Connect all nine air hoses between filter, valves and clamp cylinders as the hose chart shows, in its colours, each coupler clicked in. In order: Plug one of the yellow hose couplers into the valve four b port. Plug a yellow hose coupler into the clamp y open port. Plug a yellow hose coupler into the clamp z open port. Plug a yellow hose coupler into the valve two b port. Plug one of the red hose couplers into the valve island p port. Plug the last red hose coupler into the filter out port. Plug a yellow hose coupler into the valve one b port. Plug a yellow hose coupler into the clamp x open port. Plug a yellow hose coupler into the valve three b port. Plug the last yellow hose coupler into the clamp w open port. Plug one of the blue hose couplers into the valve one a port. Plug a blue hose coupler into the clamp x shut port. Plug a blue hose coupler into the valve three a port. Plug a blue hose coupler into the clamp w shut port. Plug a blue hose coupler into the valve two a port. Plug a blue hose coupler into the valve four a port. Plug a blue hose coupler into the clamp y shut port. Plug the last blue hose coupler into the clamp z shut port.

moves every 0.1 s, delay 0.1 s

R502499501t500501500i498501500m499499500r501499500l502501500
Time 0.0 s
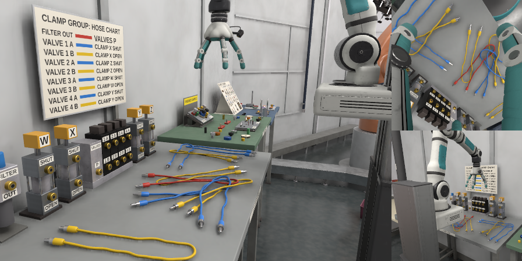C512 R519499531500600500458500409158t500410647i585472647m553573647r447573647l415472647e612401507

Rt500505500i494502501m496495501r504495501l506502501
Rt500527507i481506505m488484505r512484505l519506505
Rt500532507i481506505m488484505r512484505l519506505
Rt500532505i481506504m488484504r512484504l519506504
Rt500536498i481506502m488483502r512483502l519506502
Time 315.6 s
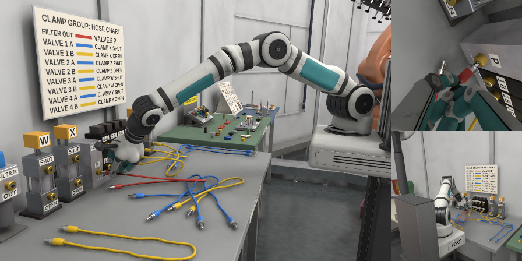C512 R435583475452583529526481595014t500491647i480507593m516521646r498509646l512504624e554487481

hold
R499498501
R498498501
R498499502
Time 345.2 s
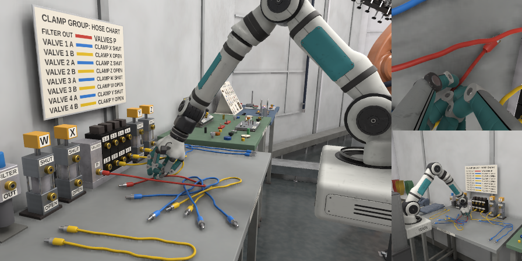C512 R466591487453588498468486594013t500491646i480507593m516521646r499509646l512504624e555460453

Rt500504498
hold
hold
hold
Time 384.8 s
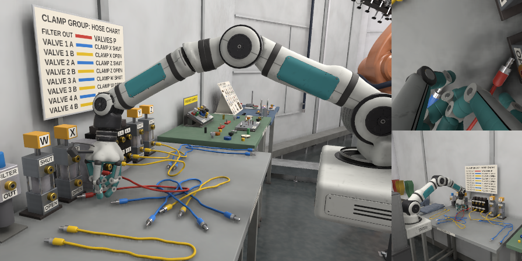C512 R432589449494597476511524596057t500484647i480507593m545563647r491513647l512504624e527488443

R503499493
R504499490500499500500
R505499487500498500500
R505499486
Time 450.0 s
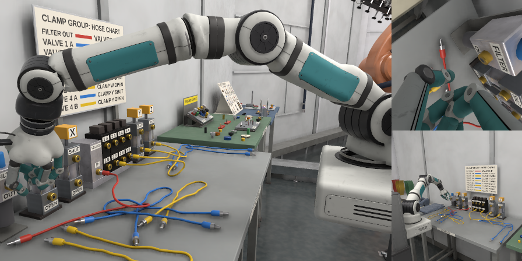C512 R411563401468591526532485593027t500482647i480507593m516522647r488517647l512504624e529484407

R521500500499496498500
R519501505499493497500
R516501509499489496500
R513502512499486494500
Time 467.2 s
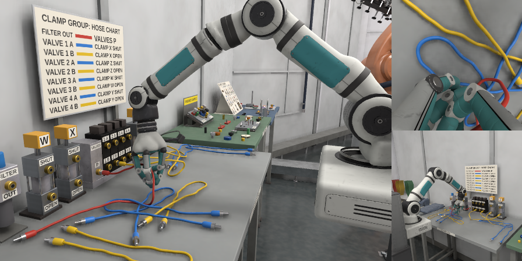C512 R467586461513597479434493425012t500494645i480507593m515522647r494507647l512504624e541470446

R502502500
hold
hold
Rt500492501m506508500r495507501
Rt500486503
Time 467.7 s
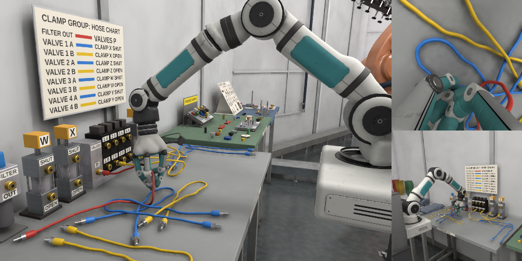C512 R468586461513597480434493425014t500493645i480507593m516523647r494508647l512504624e541470446

Rt500489502m506508500
Rt500497499m504505500r495507500
Rt500502497r495507500
Rr495507500
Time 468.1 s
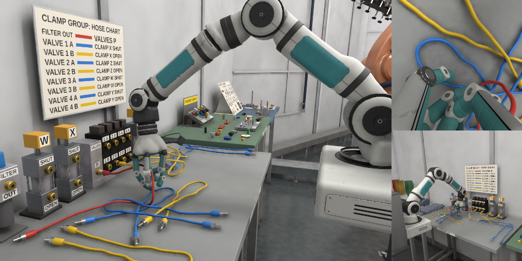C512 R468586461513597480434493425034t500484646i480507593m522531647r488517647l512504624e541470446

Rt500499500r495506499
Rt500497502r497504499
hold
hold
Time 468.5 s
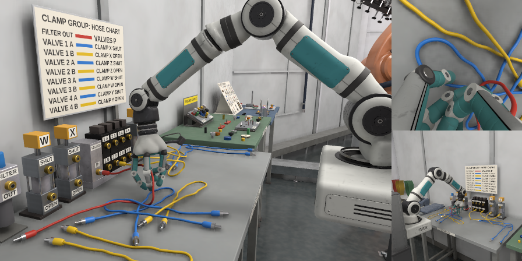C512 R468586461513597480434493425040t500482647i480507593m523531647r484523647l512504624e541470446

R501496500500501501500
R501493500
R501489501501501501500
R500486501
R499484500501501501500
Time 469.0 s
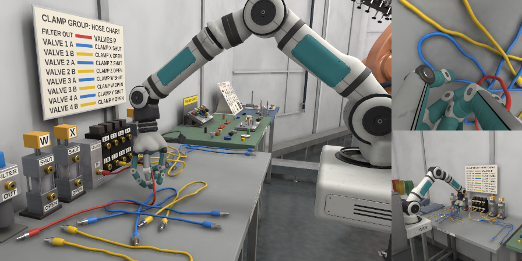C512 R467583461512597480433493426041t500482647i480507593m523531647r483523647l512504624e542468445

R499484499501502501500
R499484499501503501500
R498484499501503500500
R498485499500504500500
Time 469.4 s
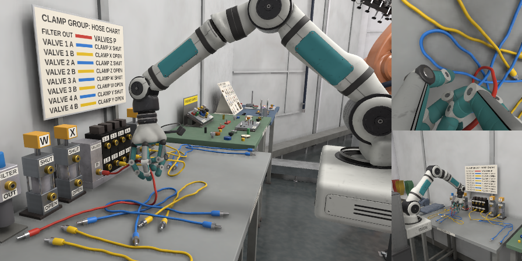C512 R466576460510598482431494428041t500482647i480507593m523531647r483523647l512504624e545465444

R497485498500505500500
R497484498500505500500
R497484497500505500500
R497485497500505500500
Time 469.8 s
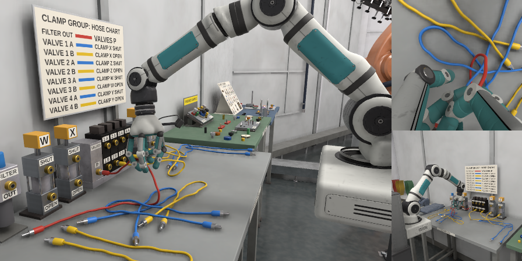C512 R464570459509598481426494433041t500482647i480507593m523531647r483523647l512504624e546463443

R497485498500505501500
R498488499500504501500
R499492499500503500500
R500495499
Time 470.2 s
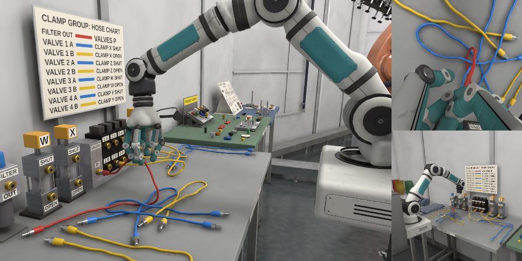C512 R463565458507598481421494439041t500482647i480507593m523531647r483523647l512504624e547462442

hold
hold
hold
R501499501
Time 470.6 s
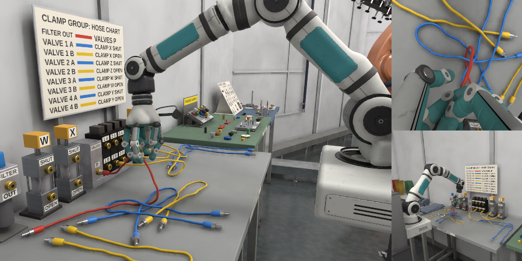C512 R462564458507598481421494439041t500482647i480507593m523531647r483523647l512504624e547462442

Rm506508500r494509500
Rm511516502r492511502
Rm511516502r489516504
Rm511516501r488516503
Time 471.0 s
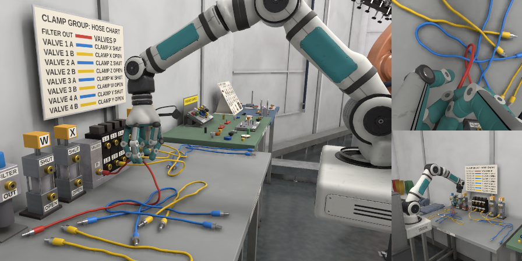C512 R462564458507598481421494439056t500482647i480507593m530541648r477531648l512504624e547462442

Rm512516499r488516501
Rm511515498r489514500
Rr490514498
Rr491512497
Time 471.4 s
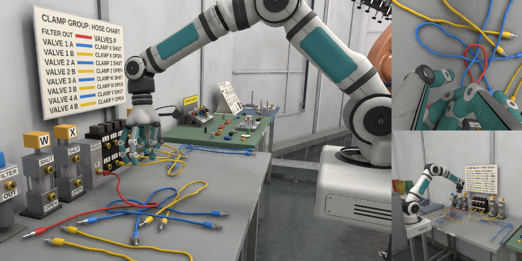C512 R462564458507598481421494439086t500481647i480507593m543560648r464550650l512504624e547462442

Rr492511497
hold
hold
hold
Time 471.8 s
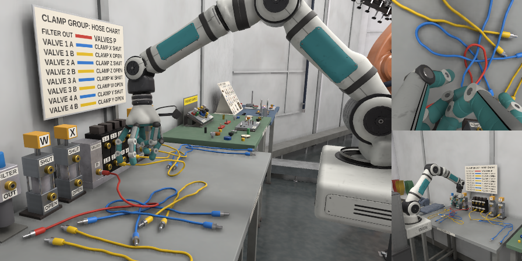C512 R462564458507598481421494439098t500481647i480507593m545562647r455562647l512504624e547462442

hold
hold
hold
hold
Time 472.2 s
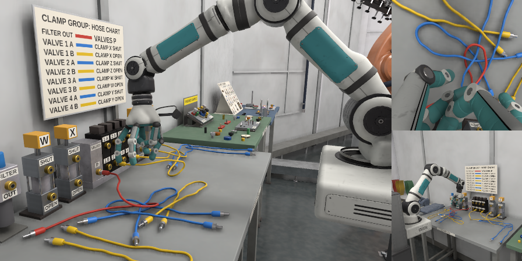C512 R462564458507598481421494439099t500481647i480507593m545563647r455562647l512504624e547462442

hold
hold
hold
hold
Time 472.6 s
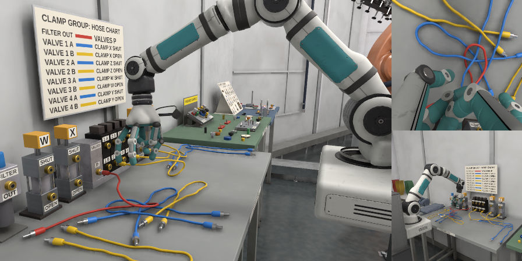C512 R462564458507598481421494439099t500481647i480507593m545563647r455562647l512504624e547462442

hold
hold
hold
hold
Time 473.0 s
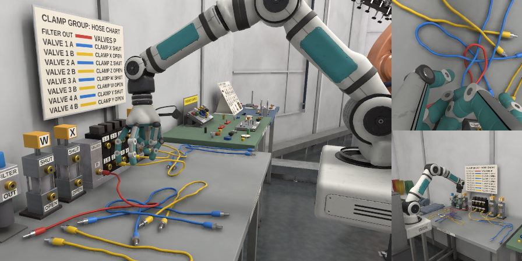C512 R462564458507598481421494439099t500481647i480507593m545563647r455562647l512504624e547462442

hold
hold
hold
hold
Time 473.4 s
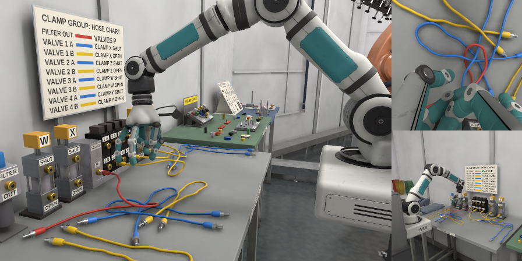C512 R462564458507598481421494439099t500481647i480507593m545563647r455562647l512504624e547462442

hold
hold
hold
hold
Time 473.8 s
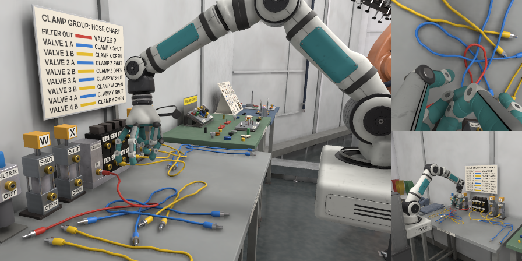C512 R462564458507598481421494439099t500481647i480507593m545563647r455562647l512504624e547462442

hold
hold
hold
hold
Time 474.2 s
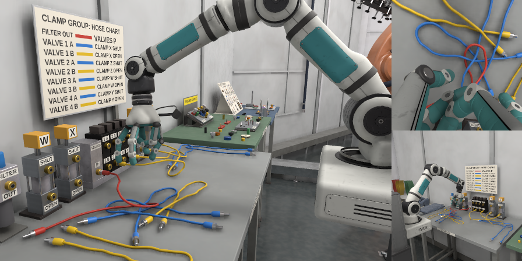C512 R462564458507598481421494439099t500481647i480507593m545563647r455562647l512504624e547462442

hold
hold
hold
hold
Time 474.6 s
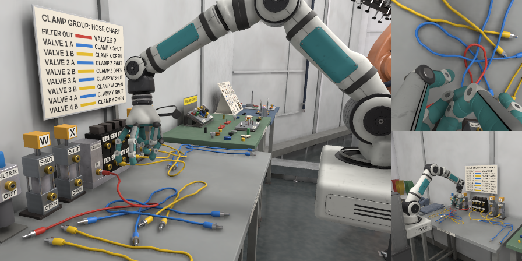C512 R462564458507598481421494439099t500481647i480507593m545563647r455562647l512504624e547462442

hold
hold
hold
hold
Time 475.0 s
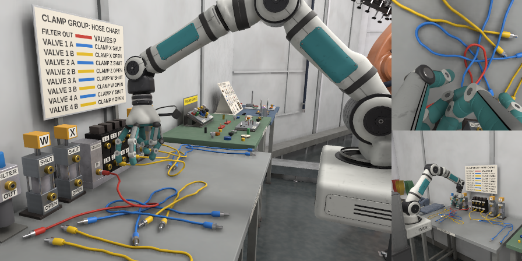C512 R462564458507598481421494439099t500481647i480507593m545563647r455562647l512504624e547462442

hold
hold
hold
hold
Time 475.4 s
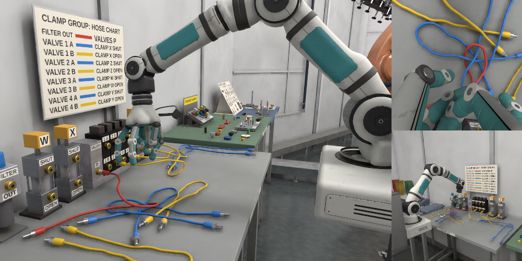C512 R462564458507598481421494439099t500481647i480507593m545563647r455562647l512504624e547462442

hold
hold
hold
hold
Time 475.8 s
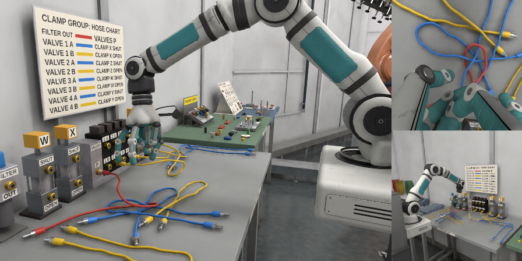C512 R462564458507598481421494439099t500481647i480507593m545563647r455562647l512504624e547462442

hold
hold
hold
hold
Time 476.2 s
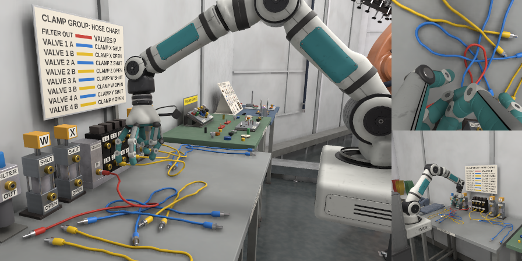C512 R462564458507598481421494439099t500481647i480507593m545563647r455562647l512504624e547462442

hold
hold
hold
hold
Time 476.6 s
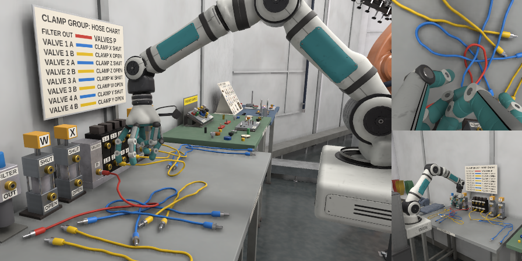C512 R462564458507598481421494439099t500481647i480507593m545563647r455562647l512504624e547462442

hold
hold
hold
hold
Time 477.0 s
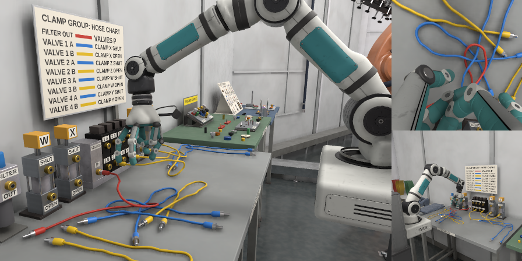C512 R462564458507598481421494439099t500481647i480507593m545563647r455562647l512504624e547462442

hold
hold
hold
hold
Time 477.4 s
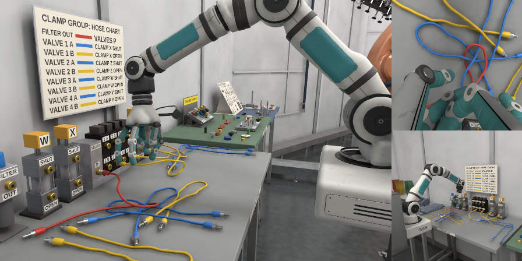C512 R462564458507598481421494439099t500481647i480507593m545563647r455562647l512504624e547462442

hold
hold
Rt500502500m493490501r507491501
Rm489484502r512484502
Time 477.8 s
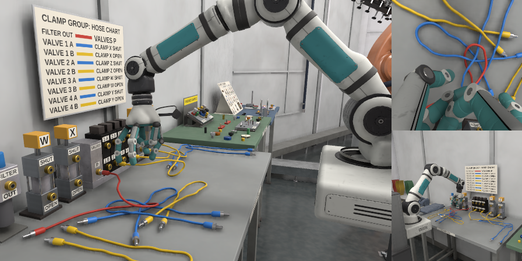C512 R462564458507598481421494439099t500481647i480507593m545562647r455562647l512504624e547462442

Rm489484502r509488503
Rm490486501r507490503
Rm490487500r507490502
Rm491487500r508489501
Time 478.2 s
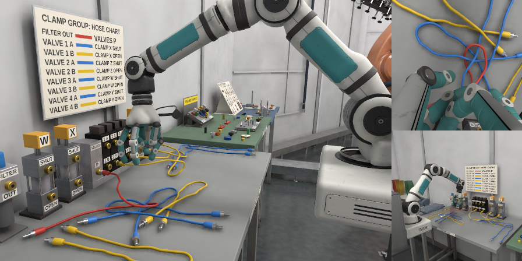C512 R462564458507598481421494439071t500483647i480507593m532544649r465548650l512504624e547462442

Rm491488500r508488501
Rm492489499r508489500
Rm492489498r508489499
Rm493490498r509488499
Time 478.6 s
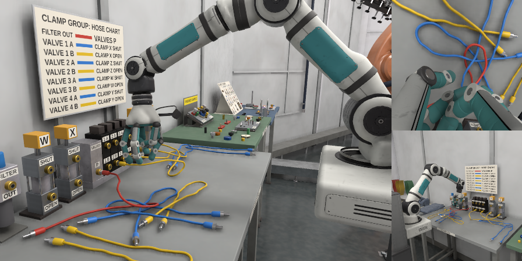C512 R462564458507598481421494439048t500483647i480507593m522530648r475534651l512504624e547462442

Rr508489498
Rm497496499r508489498
Rr508489497
Rr507490497
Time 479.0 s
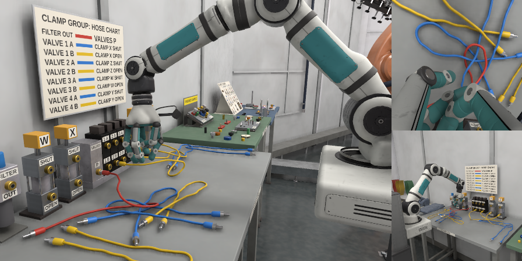C512 R462564458507598481421494439031t500483647i480507593m516522647r484521649l512504624e547462442

hold
hold
hold
hold
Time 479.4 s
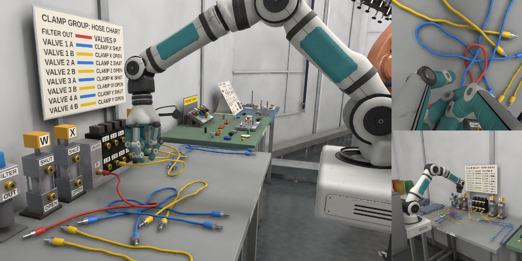C512 R462564458507598481421494439024t500484647i480507593m516522647r490513647l512504624e547462442

hold
R498500498499502501500
R494502496499504501500
R487504491499507501500
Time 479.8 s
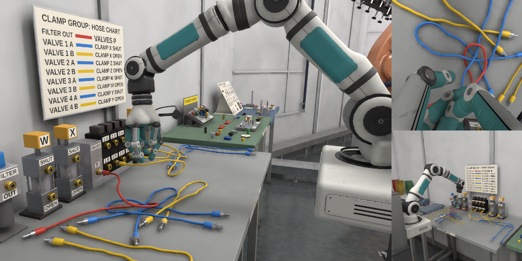C512 R462564458507598480420493440024t500484647i480507593m516522647r490513647l512504624e547462442

R481505487499511502500
R476507484498514503500
R473508481498516504500
R473508479497517503500
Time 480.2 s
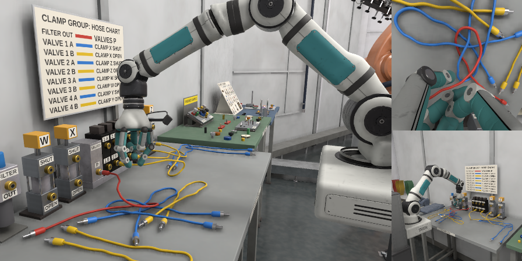C512 R451568451500597478411490456024t500484647i480507593m516522647r490513647l512504624e542467440

R473508479496517503500
R473507479496517503500
R474505479496517503500
R475503477495517502500
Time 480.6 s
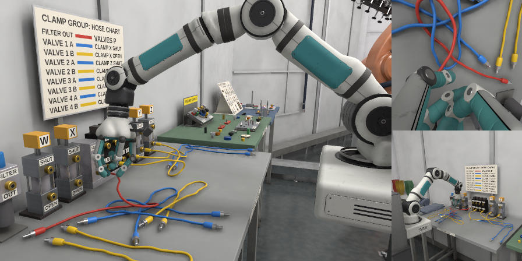C512 R438571441490596474403485481024t500484647i480507593m516522647r490513647l512504624e537472438

R476503477495517502500
R476501477494516502500
R477501477494516502500
R478503477493517502500
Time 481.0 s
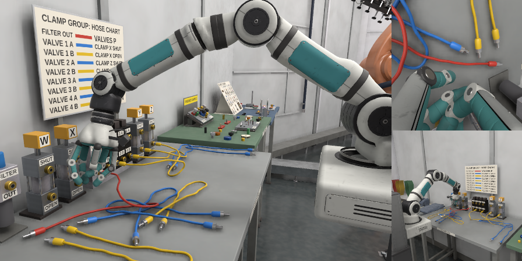C512 R427573431481594470402483508024t500484647i480507593m516522647r490513647l512504624e532477435

R479505477493517501500
R480508479493515501500
R482512479493514501500
R486515483495511501500
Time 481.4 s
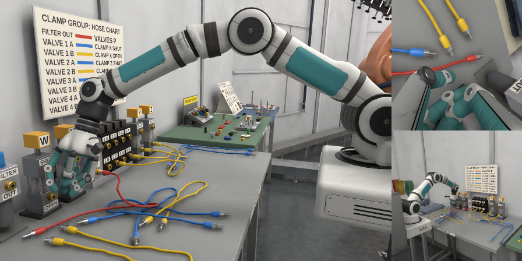C512 R418576422473591467406483530024t500484647i480507593m516522647r490513647l512504624e529481432

R490515487496508501500
R494516491
R497516495499502500500
R498513497
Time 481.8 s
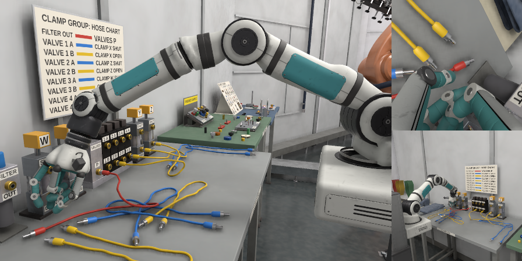C512 R412584415469588465411486543024t500484647i480507593m516522647r490513647l512504624e525488430

R499510498
R500506499
R501503499
R501501500
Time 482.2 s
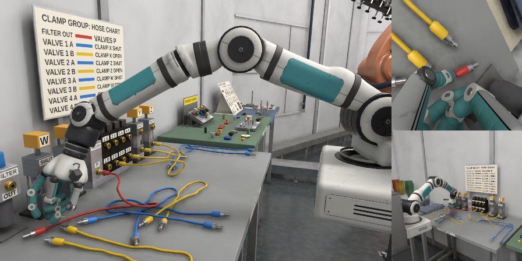C512 R411588414469588465411486544024t500484647i480507593m516522647r490513647l512504624e524491430

hold
hold
hold
hold
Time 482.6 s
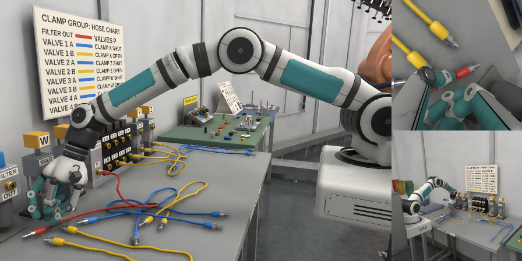C512 R411589414469588465411486544024t500484647i480507593m516522647r490513647l512504624e524491430

hold
hold
hold
hold
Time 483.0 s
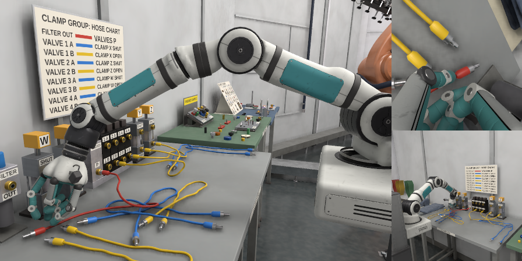C512 R411589414469588465411486544024t500484647i480507593m516522647r490513647l512504624e524491430

hold
hold
hold
hold
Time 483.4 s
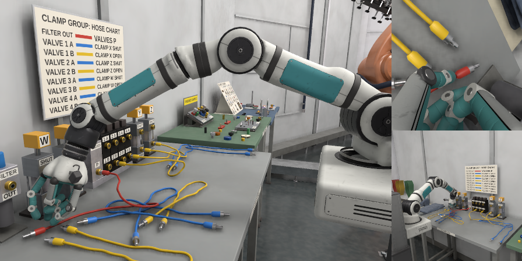C512 R411589414469588465411486544024t500484647i480507593m516522647r490513647l512504624e524491430

hold
hold
hold
R501500500500502500500
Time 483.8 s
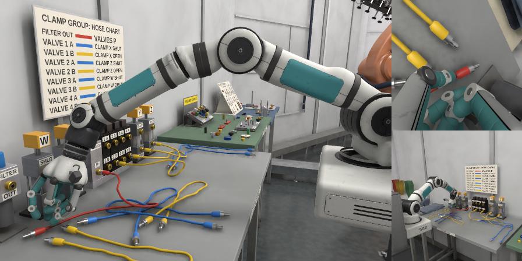C512 R411589414469588465411486544024t500484647i480507593m516522647r490513647l512504624e524491430

R501501499500505500500
R500503498500508501500
R500504498500510501500
R501504499500508500500
